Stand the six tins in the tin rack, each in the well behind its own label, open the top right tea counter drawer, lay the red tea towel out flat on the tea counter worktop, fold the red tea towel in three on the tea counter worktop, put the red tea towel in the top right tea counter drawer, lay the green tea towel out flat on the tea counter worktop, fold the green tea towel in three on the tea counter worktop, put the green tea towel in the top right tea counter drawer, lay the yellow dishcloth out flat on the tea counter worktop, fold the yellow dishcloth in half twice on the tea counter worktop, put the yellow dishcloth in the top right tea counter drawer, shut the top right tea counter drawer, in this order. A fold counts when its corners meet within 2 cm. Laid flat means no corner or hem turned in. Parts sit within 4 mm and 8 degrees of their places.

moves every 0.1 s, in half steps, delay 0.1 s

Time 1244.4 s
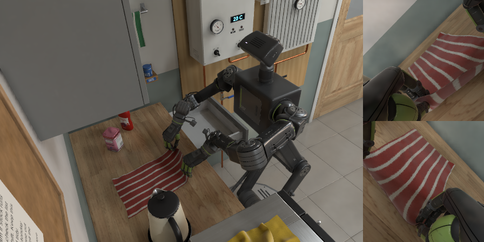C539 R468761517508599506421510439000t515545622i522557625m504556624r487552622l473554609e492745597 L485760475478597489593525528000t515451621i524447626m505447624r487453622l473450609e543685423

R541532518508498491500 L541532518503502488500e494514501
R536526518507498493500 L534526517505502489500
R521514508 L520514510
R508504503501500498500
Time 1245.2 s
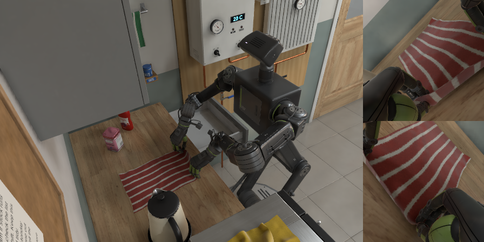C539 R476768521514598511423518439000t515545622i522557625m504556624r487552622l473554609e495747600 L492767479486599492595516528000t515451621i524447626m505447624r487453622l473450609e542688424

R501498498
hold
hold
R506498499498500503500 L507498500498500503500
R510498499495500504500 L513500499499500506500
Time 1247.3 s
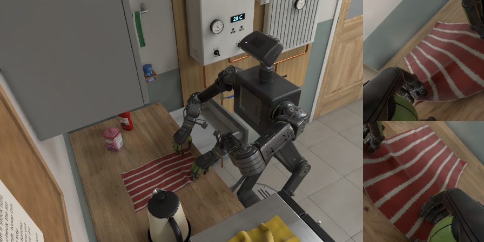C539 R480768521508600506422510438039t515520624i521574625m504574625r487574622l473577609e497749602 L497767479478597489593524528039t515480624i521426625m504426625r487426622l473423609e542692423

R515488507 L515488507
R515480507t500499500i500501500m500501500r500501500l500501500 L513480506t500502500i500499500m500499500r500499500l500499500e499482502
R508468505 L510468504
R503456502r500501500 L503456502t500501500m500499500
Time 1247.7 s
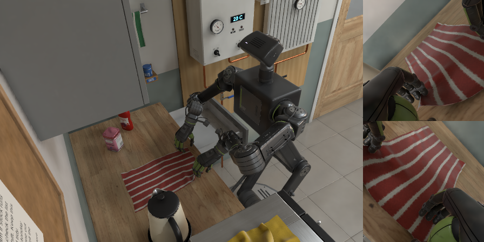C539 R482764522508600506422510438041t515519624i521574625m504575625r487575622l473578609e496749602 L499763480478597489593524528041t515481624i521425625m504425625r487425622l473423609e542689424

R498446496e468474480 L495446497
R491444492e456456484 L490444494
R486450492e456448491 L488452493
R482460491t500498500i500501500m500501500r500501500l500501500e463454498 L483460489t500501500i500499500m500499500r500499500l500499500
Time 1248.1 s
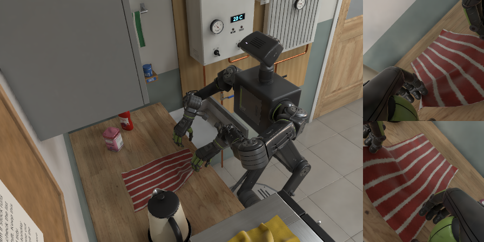C539 R480753521508600506422510438041t515519624i521575625m504575625r487575622l473578609e488741598 L497753479478597489593524528042t515482624i521425625m504425625r487424622l473422609e545681422

R464472489499498502500e477466500 L468472480503502495500
R442482487496496502500i500502500m500501500r500502500l500502500 L452480468505506492500t500502500i500499500m500498500r500498500l500498500
R432488484496494502500l500501500 L443486462506508490500i500499500
R431490483497494505500t500498500i500502500m500501500r500502500l500501500 L443488462507508488500t500502500i500498500m500498500r500498500l500498500e522488488
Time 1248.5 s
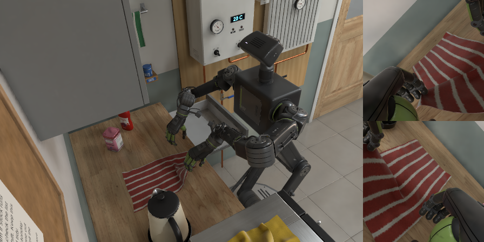C539 R469749518507600505424508436044t515517624i521576625m504576625r487577622l473579610e485735598 L488748473483598493595518525045t515483624i521424625m504423625r487423621l472421609e551677418

R434492480497496505500m500501500 L444492465507506488500r500499500e512484496
R437494477497496505500 L443494467505506492500i500499500
R438498475 L442498468504504493500
R437500472497498505500 L444500470501502494500
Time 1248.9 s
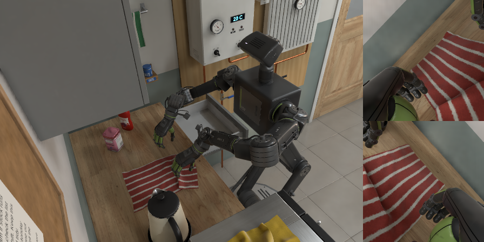C539 R454749513504600504425505434047t515516624i521578625m504577625r487578622l473580610e482733594 L475748466491600498597509521047t515484624i521422625m504422625r487422621l472420609e552676418

R437504472 L444504470500502496500
R438506471496500502500 L443506471500502496500e479506515
R438508471496500502500 L443508471502502497500e474508519
R440510472497500505500 L441510473502502497500
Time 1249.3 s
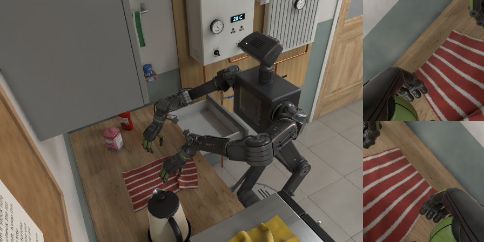C539 R439750507503600502426503433047t515516624i521578625m504577625r487578622l473580610e480731588 L462749460495600499598505520047t515484624i521422625m504422625r487422621l472420609e547677422

R439512469497498505500 L443514471500502496500
R444516470 L446514473499502497500
R467510482498500503500 L467508484
R492502495 L490500496500500500500
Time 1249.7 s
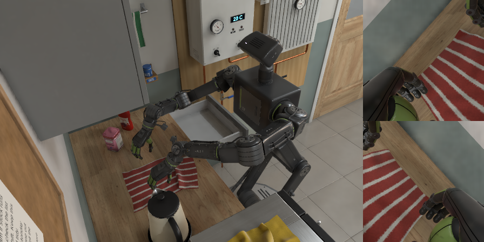C539 R428754501501600500426501432047t515516624i521578625m504577625r487578622l473580610e479730581 L451753455498600499598502518047t515484624i521422625m504422625r487422621l472420609e542681426

L504496500
L506496501
hold
hold
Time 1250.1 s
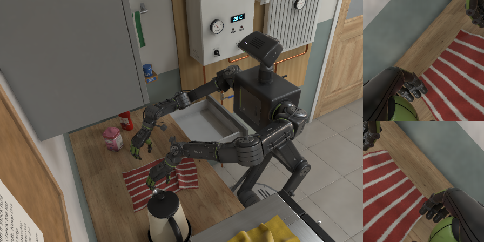C539 R428753501500600500426500432047t515516624i521578625m504577625r487578622l473580610e479730581 L451752455498600499598502519047t515484624i521422625m504422625r487422621l472420609e542681426

L501500498
hold
L502498501
hold
hold
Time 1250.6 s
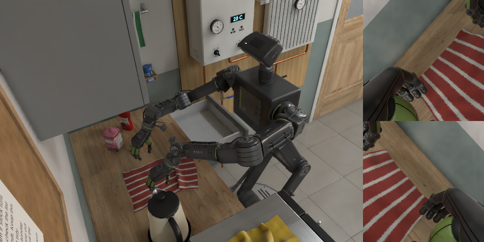C539 R428754501500600500426500432047t515516624i521578625m504577625r487578622l473580610e479730581 L451752455498600499598502519047t515484624i521422625m504422625r487422621l472420609e542682426

hold
L529484506
L553470514e529470480
L564466519e534464479
L564474521
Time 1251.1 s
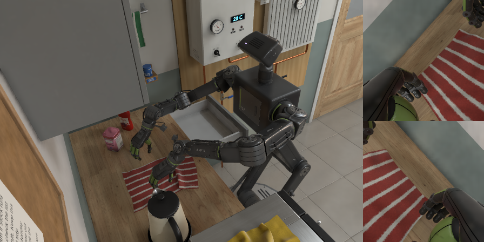C539 R428754501500600500426500432047t515516624i521578625m504577625r487578622l473580610e479730581 L457749456498600499598502519047t515484624i521422625m504422625r487422621l472420609e547676422

L563482523
L561488524
L561492526501502498500
L563492528e522490488
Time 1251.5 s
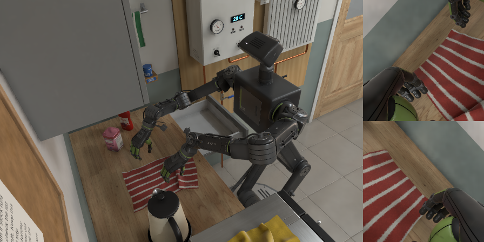C539 R428754501500600500426500432047t515516624i521578625m504577625r487578622l473580610e479730581 L471746461498600499598502519047t515484624i521422625m504422625r487422621l472420609e553674418

L565494529e521486489
L563496528500500500500e517490492
L539498517
L515500507
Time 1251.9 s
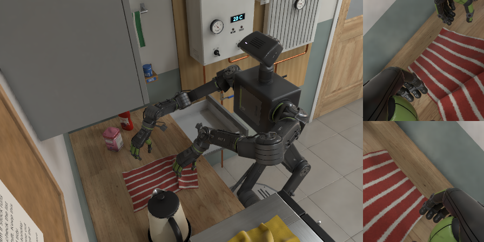C539 R428753501500600500426500432047t515516624i521578625m504577625r487578622l473580610e479730581 L484745467498600499598502518047t515484624i521422625m504422625r487422621l472420609e557671416

hold
hold
hold
hold
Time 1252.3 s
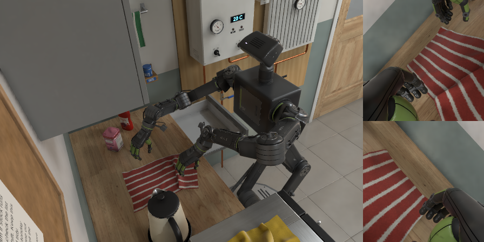C539 R428754501500600500426500432047t515516624i521578625m504577625r487578622l473580610e479730581 L484745467498600499598502518047t515484624i521422625m504422625r487422621l472420609e557671416

L503496502
L503496502
hold
hold
R529490511502500497500t500501500r500497500l500497500 L504506500t500499500r500502500l500503500
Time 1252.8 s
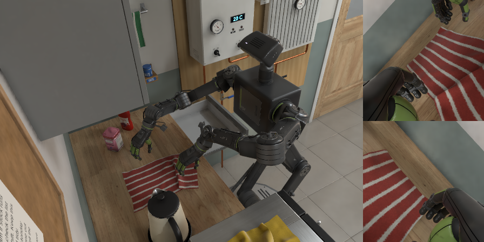C539 R428754501500600500426500432047t515516624i521578625m504577625r487578622l473580610e479730581 L484745467498600499598502518047t515484624i521422625m504422625r487422621l472420609e557671416

R557482522506502494500t500505500i500498500m500499500r500494500l500495500 L507516500500498500500t501492500i500504500m500502500r500505500l500505500
R568482526506502494500i500496500m500496500r500496500l500497500 L507520500t500495500i500505500m500505500
R568486526506502494500t500504500i500496500m500495500r500495500l500496500 L507520500501498498500t500495500i500505500m500505500r500505500l500505500
R567490525507502493500t500504500i500496500m500495500r500495500 L507520500t500497500i500505500m500505500
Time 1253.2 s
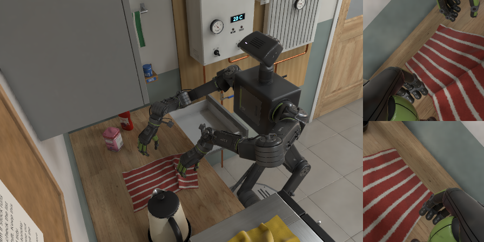C539 R441750506503600503426505433039t515520624i521574625m504574625r487573622l473575610e480731586 L485749467499600500598501519037t515479624i521427625m504426625r487427622l472425609e556674416

R568494523507500493500i500496500m500495500r500495500l500496500 L506520499t500496500i500503500m500501500r500505500l500505500
R567498521505500492500t500503500i500496500m500495500r500496500l500496500 L506520499500498500500t501486497i500507498m500503499
R567500521505502492500t500503500i500496500m500495500r500495500l500496500 L506520499t500496500i500505500m500505500r500505500l500505500
R568504519506502494500t500503500i500496500m500495500l500495500e504506512 L506520501t500498500
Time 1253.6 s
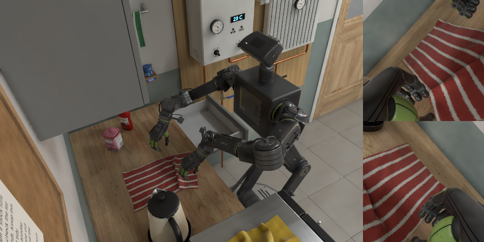C539 R455750510509599507425512434030t515524624i521569625m504568625r487566622l473570610e482733590 L486754467499600500598501520022t516469623i521434624m504430625r487432622l472431609e555677415

R569506517506500494500t500504500i500496500m500495500r500496500l500495500 L504520500t499501501i500502501m500504500r500505500l500505500e493508503
R569512515507500493500t500504500i500496500m500496500l500496500 L507520500500498500500t500498500i500504500m500505500
R571516511507502493500t500504500i500496500m500495500r500496500l500495500 L506518499t500497500i500505500m500505500r500505500l500505500
R570520508504502493500t500504500i500496500e508512503 L507520500501498498500t500497500i500505500m500505500
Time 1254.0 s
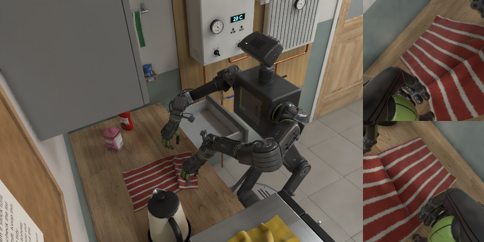C539 R470753514513598512425517436020t515528624i521564625m504562625r487562622l473564610e483736591 L487758467499600500598500521017t515469624i521438625m504437625r487438622l472436609e554679415

R564522507503500495500t500504500i500496500e501498510 L506518499t500497500i500503500m500504500
R542514505505500496500t500504500i500497500e496494510 L504510500t500495499i500504499m500502500
Rt500502500i500499500 Lt501485495i500508497m500504498
Rt500507498i500496499m500498499 Lt500498500i500502500m500501500
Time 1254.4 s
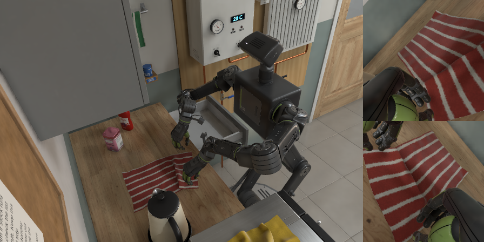C539 R479756515516598514426521437013t515533624i521560625m504560625r487560622l473562610e483735593 L487761467500600501598500522004t516462623i521444624m504441625r487440622l472438609e554681415

Rt500503499i500499500m500499500 Lt500494498i500503499m500502499
R502498501t501509498i500496499m500498500 Lt499507503i500495501m500498501
Rt501513496i499493498m500497499
Rt500499501i500499500m500501500
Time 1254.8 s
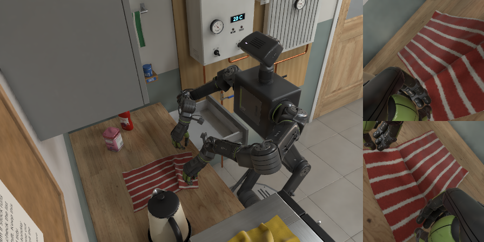C539 R479756515516598514426521437000t516542622i521555624m504557625r487560622l473562610e483735593 L487761467500600501598500522007t515463624i521442625m504441625r487440622l472438609e554681415

Rt499492503i500504502 Li500499501
Ri500504501m500503501 Lt500501500
hold
Ri500501500
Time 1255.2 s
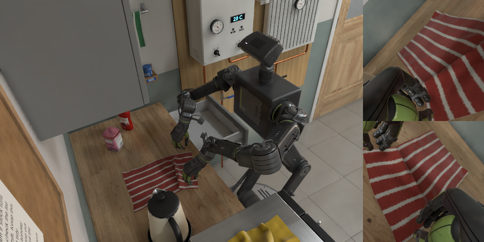C539 R479756515516598514426521437010t515535625i521559625m504560625r487560622l473562610e483735593 L487761467500600501598500522010t515466624i521441626m504440625r487440622l472438609e554681415

Rt500499500
R505506503 L502504501
R510520504 L500510500
R511530502501500498500 L500516500499500497500
R512532500 L501516498
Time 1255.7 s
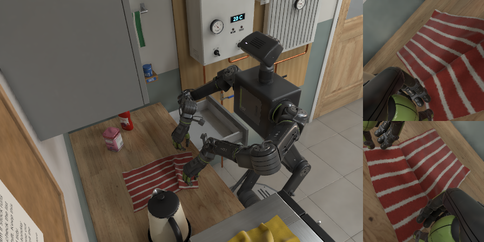C539 R480760515516598514426522437011t515534625i521560625m504560625r487560622l473562610e485737594 L487763466501600500598499522010t515466624i521441626m504440625r487440622l472438609e553682416

R511532502502500497500 L503518499
R508532503 L502518501501500498500
R506532501 L502516501499500497500
R505532503 L502516501
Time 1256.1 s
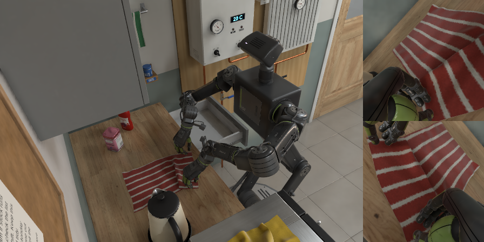C539 R482767515518597515426524437011t515534625i521560625m504560625r487560622l473562610e487740595 L487767466503600500598497522010t515466624i521441626m504440625r487440622l472438609e552685416

R503524502 L502512501
R503512502
L502500501500500500500
hold
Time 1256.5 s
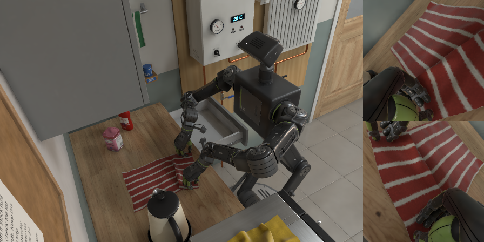C539 R482771516518597515426523437010t515534625i521559625m504560625r487560622l473562610e488741597 L487769466503600500598497522010t515466624i521441626m504440625r487440622l472438609e551686416

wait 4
Ri500502501 L503500499
L503502499
L502502501
Ri501502500 L502504501
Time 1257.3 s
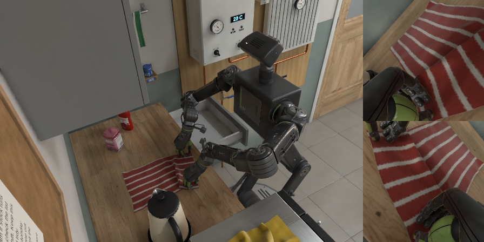C539 R482771516518597515426523437010t515534625i521559626m504560625r487560622l473562610e488741597 L487770466503600500598497522010t515466624i521441626m504440625r487440622l472438609e551686416

L505504503501500498500
R503502507501500498500 L512502507i500499500
R503500511 L519502514
R501500513501500498500i500502501 L522502518500500496500i500499500
R501500513 L522502518i500499500
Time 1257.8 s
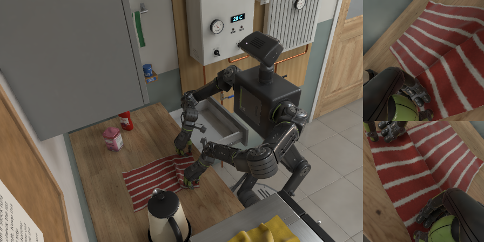C539 R482771517518597515426524437011t515534625i522559625m504560625r487560622l473562610e489741598 L489770468503600501598497522010t515466624i521441625m504440625r487440622l472438609e551687416

R501500513501500498500 L522502518
R501500513 L522502518502500497500m500500501
R501500513503500499500 L520502517
R501500513i499502500 L522502518500500496500i501499500
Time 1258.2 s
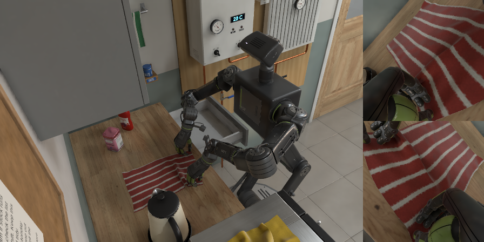C539 R482770519519597515427525437011t515534625i521559625m504560625r487560622l473562610e489741600 L493770472506600501597494522010t515466624i521441625m504441625r487440622l472438609e551687417

R501500513503500499500 L522502518
R501500513502500497500 L523500517502500497500
R501498513i500502501 L522500518502500497500
R501498513 L520500517i500500501
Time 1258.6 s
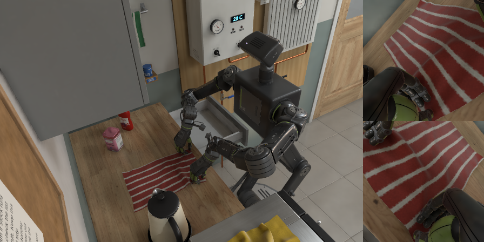C539 R482771521521596517427526437011t515534625i520560625m504560625r487560622l473562610e489740602 L497770475508600502597492522010t515466624i522440625m504441625r487440622l472438609e550687417

R501500513 L520500517500500496500
R501500513503500499500 L522500518m500499500
R503500511 L523500517i499500500m500499500
R501498510 L519500514501500498500
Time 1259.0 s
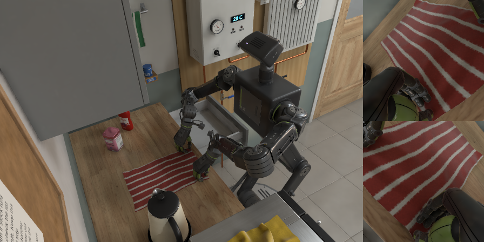C539 R482770524521596518427527437011t515534625i521560625m504560625r487560622l473562610e490739604 L501769479509600502597490522010t515466624i522440626m504441626r487440622l472438609e549688418

Ri501501500
L505500503501500498500
hold
hold
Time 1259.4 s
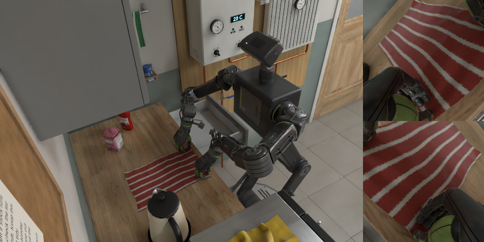C539 R482770525521596518427528437011t515534625i521560625m504560625r487560622l473562610e490739605 L502769480510599503597489522010t515466624i521440626m504440625r487440622l472438609e548688418

R503474499500498500500t500499500m500501500r500501500l500501500 L503476499498502503500t500501500m500499500r500499500l500499500
R501452498499494502500t500497500i500504501m500503500r500503500l500503500 L501454498497504505500t500503500i500497500m500497500r500497500l500497500
R497454498497494505500i500502500 L495454497499504506500
R490470494497496505500t500496500i499503500m500504500r500504500l499504500 L490470494500502504500t500505500i500496500m500496500r500496500l500496500
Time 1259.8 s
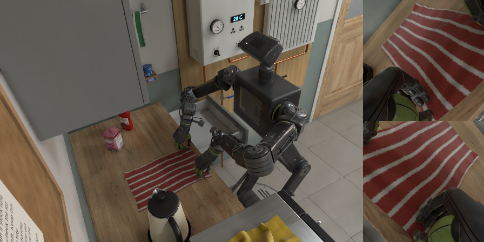C539 R481764525520596518428526435015t515532625i522562626m504562625r487562622l473564610e488737604 L502764480508600501598492520014t515467624i521439626m504438625r487438621l472436609e550684417

R477480488495498504500 L477480488500502504500e506482499
R467484482495498504500t500495500i500504500m500504500r500505500l500505500 L465484481500502504500t500505500i500496500m500496500r500495500l500495500
R457486478495500504500m500503500r500503500 L455486474500500504500
R450488474495500504500t500496500i500505500m500504500r500504500l500504500 L451488472500500504500t500504500i500495500m500495500r500495500l500495500
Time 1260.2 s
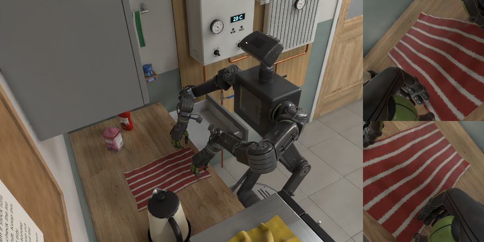C539 R475761522516598515429522433023t515528625i521566626m504566625r487567622l473569610e486735601 L496760477505600501598495519023t515473624i521434626m504434625r487433622l472431609e551682417

R446488473496500507500t500497500m500503500r500503500 L448488470r500497500
R446490473496498507500t500496500i500504500m500505500r500505500l500504500 L445490468498502503500t501504500i500495500m500496500r500496500l500496500e498494503
R447494472494498506500t500496500i500503500 L445492471499502506500m500497500e494496506
R449494473494500506500t500496500i500503500m500504500r500503500l500504500 L449494473t500504500i500497500m500497500r500497500l501497500
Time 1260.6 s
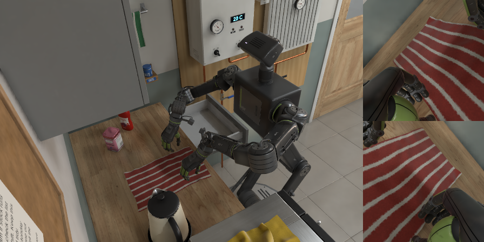C539 R463759515513598512429518432033t515523625i521571626m504571625r487572622l473573610e483734596 L484758470502600500598498518033t515477624i521429626m504429625r487428622l472427609e551681418

R452494475494500506500m500502500 L450496474500500504500
R454500476494500506500t500497500i500503500m500502500r500502500l500503500 L452500475t500503500i500498500m500498500r500498500l500497500
R453502473496500507500i500502500 L452502475l500498500
R454504471496500507500t501498500i500502500m500502500r500502500l500502500 L450504474499500502500t500502500i500498500m500498500r500498500l500498500
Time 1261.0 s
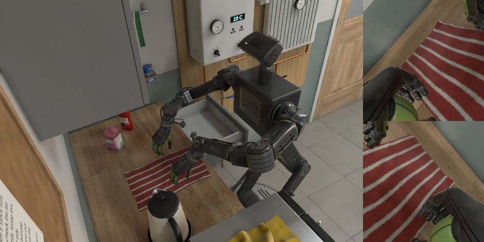C539 R452759510509599508428512432040t514520625i521574626m504574625r487574622l473577610e482733591 L472758464500600500598500518039t515480624i521426626m504426626r487426622l473423609e549683419

R454506471494500506500r500502500 L449506473t500502500e482508514
R456510472494500506500t500498500i500502500m500502500r500502500l500502500 L451508476499502502500t500502500i500498500m500498500r500498500l500498500e477510518
R458512476494500506500t500498500 L455510477t500502500m500498500r500498500e482514514
R462512478494500506500t500498500i500502500m500502500r500502500l500502500 L459512479501502503500t500502500i500498500m500498500r500498500l500498500e482516514
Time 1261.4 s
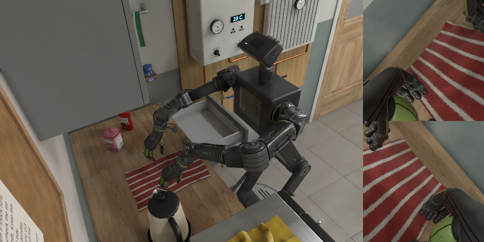C539 R441761503506600505428507431044t515518625i521576626m504576625r487577622l473579610e481733586 L461760459500600499599500517043t515482624i521424626m504424626r487424622l473421609e544685422

R468516480496500507500 L465514481
R473520483496500507500 L472520485
R477532488495502504500 L478532486499500502500
R484542492495502504500 L484540492
